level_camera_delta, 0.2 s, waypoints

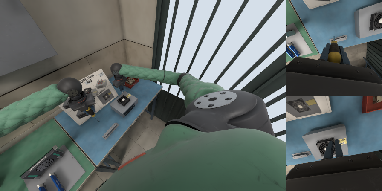R -186 613 576, 0 100 0, 58 0 81, 8. L -319 513 298, 1 100 0, 91 -1 42, 29. Base. Head -38 50. Camera 772, 0 77 64, 100 0 0

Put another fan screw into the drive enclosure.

R484501464500500500497 L500500500500500500471 B500500500
